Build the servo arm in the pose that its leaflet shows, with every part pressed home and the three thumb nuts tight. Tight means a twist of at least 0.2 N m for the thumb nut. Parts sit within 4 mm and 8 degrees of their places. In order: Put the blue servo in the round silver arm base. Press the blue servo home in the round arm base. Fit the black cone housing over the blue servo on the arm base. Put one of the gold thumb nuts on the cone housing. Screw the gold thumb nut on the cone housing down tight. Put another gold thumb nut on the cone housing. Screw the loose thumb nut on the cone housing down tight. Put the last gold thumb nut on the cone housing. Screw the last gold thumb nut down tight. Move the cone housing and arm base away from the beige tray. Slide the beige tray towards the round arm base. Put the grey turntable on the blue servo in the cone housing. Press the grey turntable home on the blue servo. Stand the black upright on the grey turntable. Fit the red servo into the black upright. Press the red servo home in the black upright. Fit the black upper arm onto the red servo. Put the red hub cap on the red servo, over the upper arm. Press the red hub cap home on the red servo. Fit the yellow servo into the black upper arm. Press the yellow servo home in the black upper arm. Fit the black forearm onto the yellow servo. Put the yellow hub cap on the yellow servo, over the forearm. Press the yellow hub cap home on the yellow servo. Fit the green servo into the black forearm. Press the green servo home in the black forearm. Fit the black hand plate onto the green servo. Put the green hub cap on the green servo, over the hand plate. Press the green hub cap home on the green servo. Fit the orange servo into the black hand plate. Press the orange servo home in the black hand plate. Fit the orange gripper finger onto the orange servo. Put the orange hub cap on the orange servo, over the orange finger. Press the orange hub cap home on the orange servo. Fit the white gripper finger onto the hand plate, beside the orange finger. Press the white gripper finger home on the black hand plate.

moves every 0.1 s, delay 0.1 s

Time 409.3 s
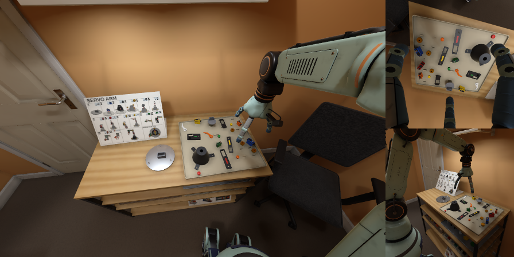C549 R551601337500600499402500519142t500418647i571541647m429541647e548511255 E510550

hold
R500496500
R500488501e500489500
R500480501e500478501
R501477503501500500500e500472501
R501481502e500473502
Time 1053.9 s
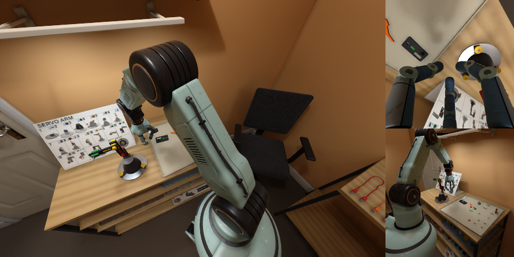C547 R429645360502600501423502436026t500479646i518510647m482510646e479528312 E452548

R503521523500483501500
R504521524500483501500
R504522524500482500500
R504522524500482500500
R503521524500482500500
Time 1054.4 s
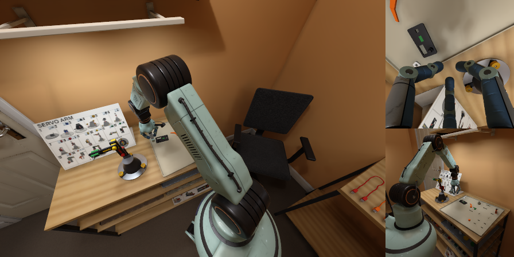C547 R431657373501600500449501414026t500479646i518510647m482510646e476537322 E452548

R503520523500483501500
R503519521500484501500
R503517518501486500500
R502512513501491500500
R501507508500495500500
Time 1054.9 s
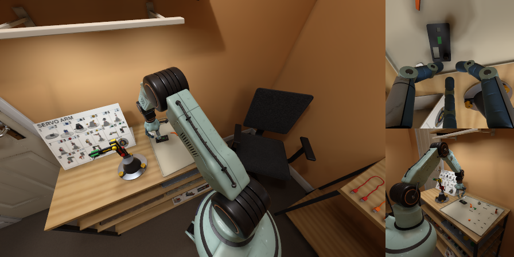C547 R433667384500600500476500403026t500479646i518510647m482510646e475548331 E452548

R500503504500497500500
hold
hold
hold
R500504500
R500509500
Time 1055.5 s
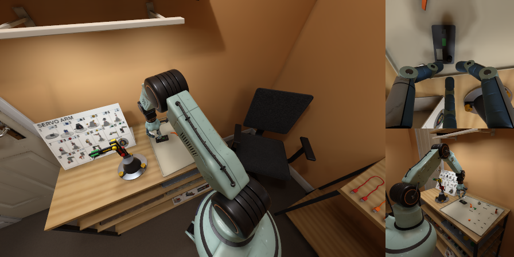C547 R433668386500600500480500402026t500479646i518510647m482510646e474550333 E452548

R500515500
R500518500
R500518500501501500500
R500517499
R500512499
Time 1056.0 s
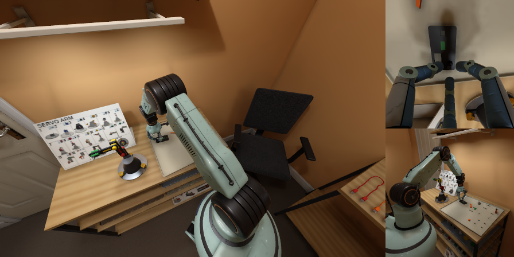C547 R433676386500600500479500402026t500479646i518510647m482510646e473555335 E452548

R500507500
R500503501
hold
hold
hold
R500501500
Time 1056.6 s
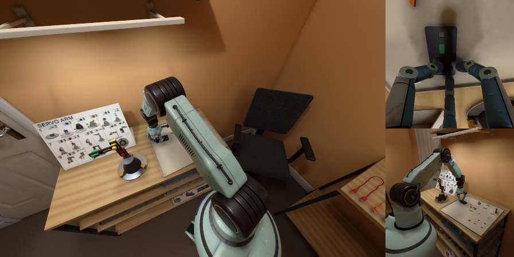C547 R433679386500600501479501402026t500479646i518510647m482510646e472557336 E452548

hold
R500502500
R500502500
R500502500
R500502500499499501500
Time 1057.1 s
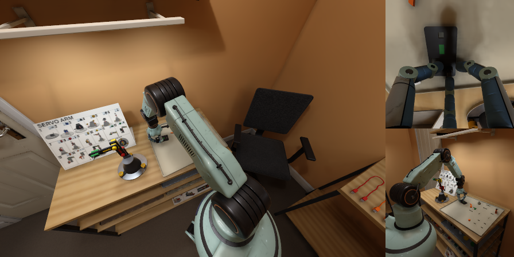C547 R433680386500600501479501402026t500479646i518510647m482510646e472558336 E452548

hold
R501502500500500500500
Rt500500501
R500500500
hold
hold
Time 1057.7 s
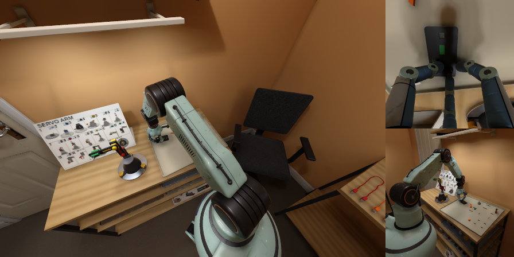C547 R433681386500600500479500402025t500480647i518510647m482510646e472558336 E452548

Rt500499500
hold
Rt500498500
R500500499t500504500i496498500m504498500
hold
Rt500499500i495497500m504498500
R500501500t500501500i497498499m502499499
Rt500505498i494496497m506497497
Rt500508497i492495495m508495496
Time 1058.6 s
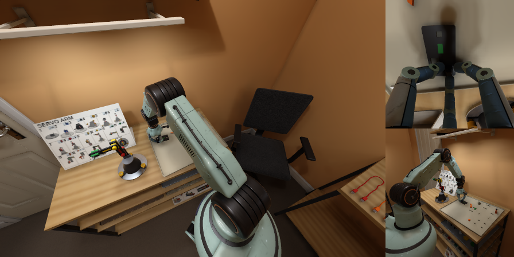C547 R433681386500600500479500402019t500481646i514508647m485509647e472558336 E452548

R500501500i492495495m508495496
R500501500t500503499i496497497m502499499
Rt500504499i495496497m502499499
R500502500t500505498i493495496m503498498
Rt500506497i492494495m505497497
R500501500t500507497i490493495m506496497
Rt500508497i489492494m507496496
Rt500508496i489492493
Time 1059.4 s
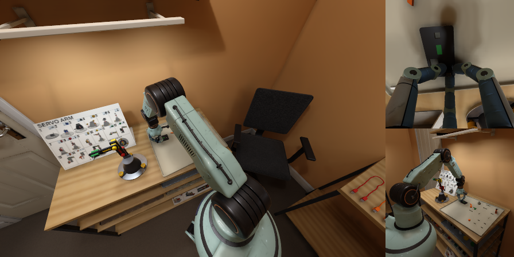C547 R433681386500600500479500402011t500485645i512508646m490506644e472558336 E452548

hold
Rm507495496
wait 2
R500500500
R500497500
R500491500t500506497i494495497m505496497
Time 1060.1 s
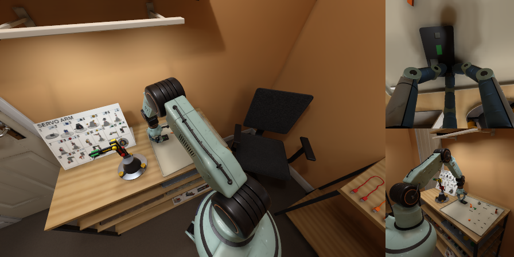C547 R433681386500600500479500402009t500486645i510507644m491506644e472558336 E452548

R500485500t500507497
R501479496m506495497
R504475491
R508474481
R512475472t500509496i493495495m507494495
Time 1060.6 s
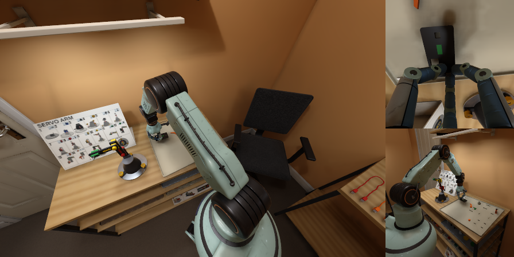C547 R434672384499600500479500402009t500485645i510506645m491506644e474551333 E452548

R515477465
R517478459
R517481458499499498500i493495496m506494496
R517484460499498497500
R516491463498497494500
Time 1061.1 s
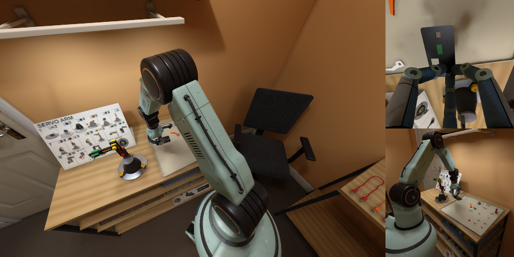C547 R442659364500600501480501402008t500486645i510506644m491506644e480533320 E452548

R516498466497495491500
R515505470497492488500
R515508473498491486500
R515509476498490486500m506493496
R515509478499490486500
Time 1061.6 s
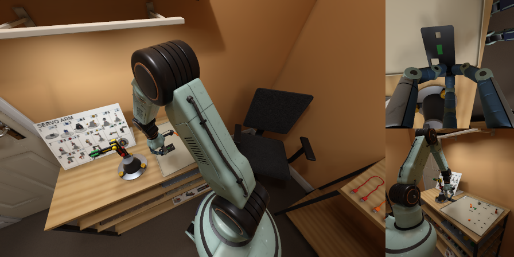C547 R451659346518598499491500400008t500486645i510506644m491506644e480528312 E452548

R515507481500490485500
R514504485501491486500
R514503487502491486500
R514502489503490486500i494495497m506492495
R512500492504489487500
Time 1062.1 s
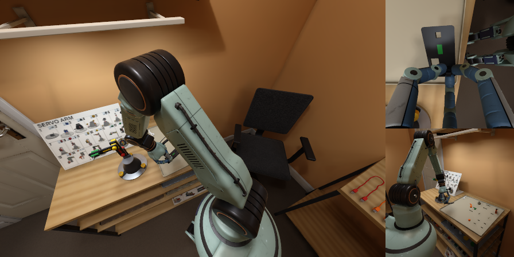C547 R460662337543590505510501400008t500486645i510506644m491505644e472531309 E452548

R511499494505489487500
R509498495506490488500
R508497496507489488500
R506496498507489489500
R504495500507488490500
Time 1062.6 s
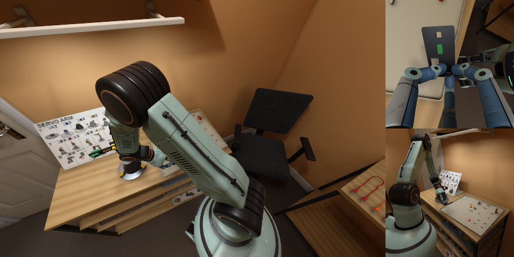C547 R467660334560576524531506405008t500485645i510506645m491505644e465535303 E452548

R502493501508488491500
R500493501509488491500t500510495i495495497
R497493502509488492500
R495492502510487493500
R493491502510487494500
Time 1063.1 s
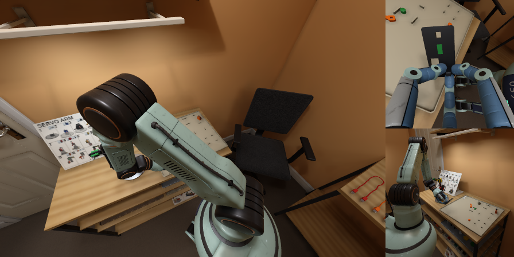C547 R467656335563560548553512416008t500485645i510506645m491505644e459538297 E452548

R490492501510487494500
R488492501510486495500
R486491501510486496500
R485491499510486497500
R483491497510485498500
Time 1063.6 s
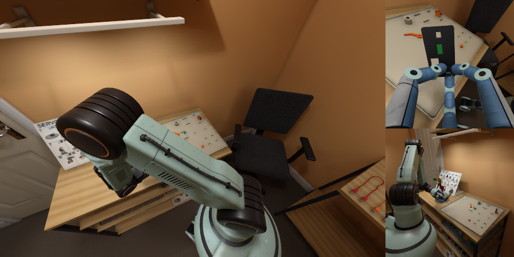C547 R461651337553543574574520436008t500485645i510506645m491505644e454541290 E452548

R481491496510485499500
R479492495510485500500
R478492494510485500500
R478492492509485501500t500511494i496496497m505492495
R478493489508485502500
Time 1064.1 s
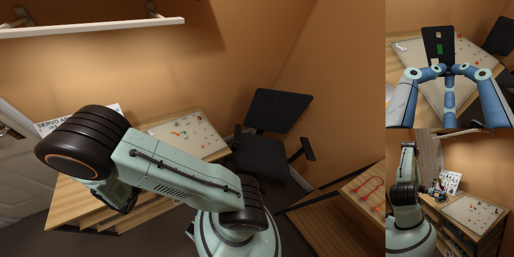C547 R449645336530526592589528463008t500485645i510506645m491505644e450544282 E452548

R477493487508484502500
R476493486507484502500
R476493485507484503500
R477494483507484504500
R477495481506484504500
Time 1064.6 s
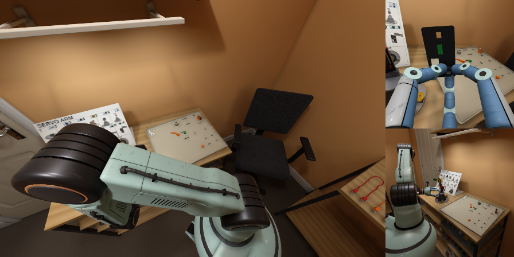C547 R436641329500513599594535495008t500486645i510506645m490505643e447547273 E452548

R477495479505484504500
R478495477504484505500
R476496477504485505500i496496499m506491496
R473497479504486504500
R468500482503489503500
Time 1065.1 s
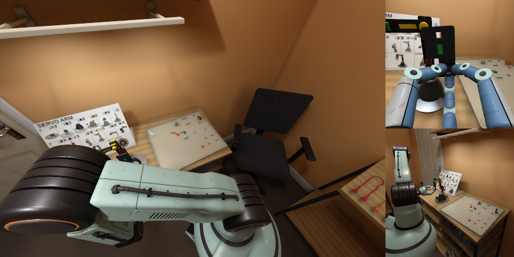C547 R422638317471503596587542526008t500486645i510506645m490505643e445550265 E452548

R462502484502493502500t500510495i497496498m505492496
R458504489501496501500i496496497m506491495
R457505494i497496498m505492495
R465505500i496496497m506491494
R475503504
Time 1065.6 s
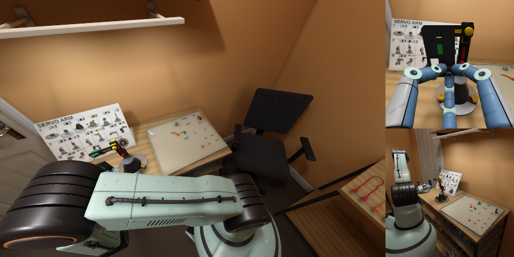C547 R401639310460498592582544537008t500486645i510506645m490505644e442556262 E452548

R485502506m506492495
R493501506t499508496i498497499m504493497
R498500504t500506497i500498500m503494498
Rt500507497
Ri499498499
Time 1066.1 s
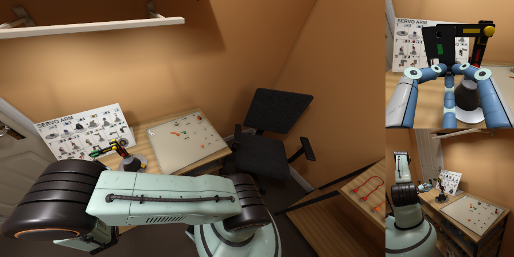C547 R393640312460498591582544537009t500486645i510507646m490505644e441558264 E452548

hold
hold
R499500503501501502500
R499500506501501504500
R498501507501502504500
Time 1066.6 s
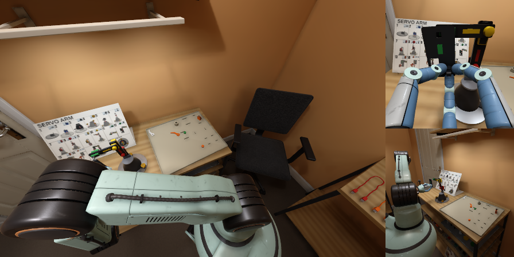C547 R393640313460497592582544537009t500486645i510507645m490505644e441558264 E452548

R498500507502502503500
R499500504501501502500
hold
hold
R500500501
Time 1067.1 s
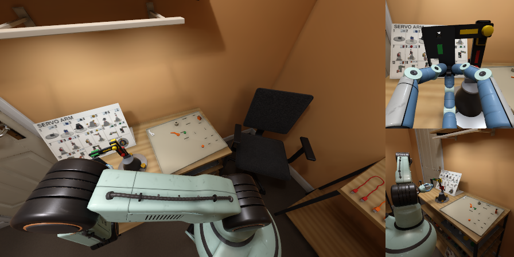C547 R392640315462494592580548536009t500486645i510507645m490505644e440561266 E452548

R499500501501500501500
R499500502
R499500502
R499500502
R498500503
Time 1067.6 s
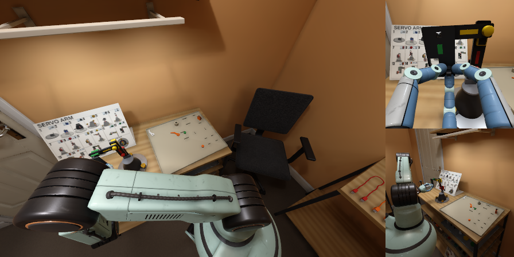C547 R392640316462493592580548536009t500486645i510507645m490505644e439561267 E452548

R498500504
hold
R499500501
R499500501
R500500502
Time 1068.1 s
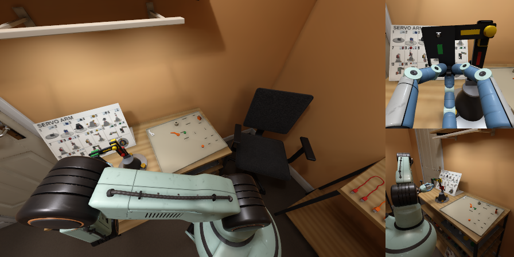C547 R391640317462493592580548536009t500486645i510507645m490505644e439561268 E452548

R500500502
R500500502
R499500502
hold
R499500502
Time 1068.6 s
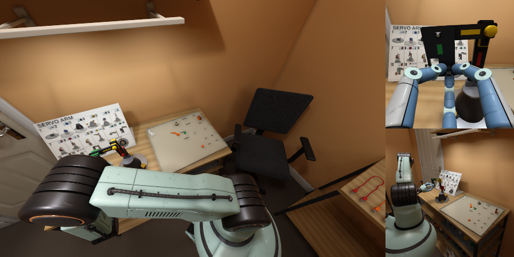C547 R391640318462493592580548536009t500486645i510507645m490505644e439561268 E452548

hold
hold
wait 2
Rt500504498i500499499m502497498
Rt500501500i500499500m500499500
Rt500498500i502501500m498501500
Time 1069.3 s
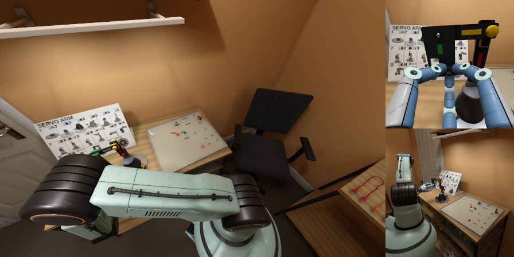C547 R391640319462493592580548536009t500486645i511507645m490505644e439562269 E452548

Rt500496500i503502500m496502500
Rt500494500i506504501m494503501
Rt500494501i506503501m494504502
Ri505502501m495503502
Rm497502501
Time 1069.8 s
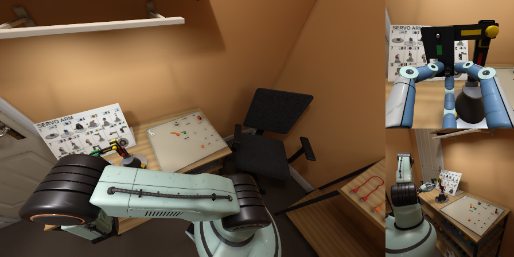C547 R391640319462493592580548536022t500479646i516510646m484509645e439561269 E452548

hold
R501501498m499501500
R502501495
R504501490
R506501487i501500500
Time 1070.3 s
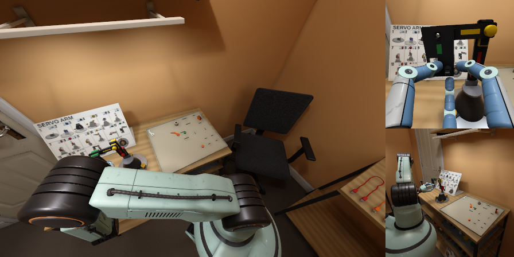C547 R391640317462493592580548536028t500477647i519511647m481511646e439562268 E452548

R506501485
R506501485
R505501488
R503500493
R501500497
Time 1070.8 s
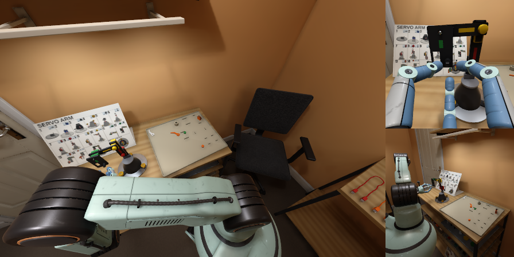C547 R394641310462493592580548536028t500477647i519511647m481511646e439562262 E452548

hold
hold
R506499501
R514498502
R525496504
R535495507
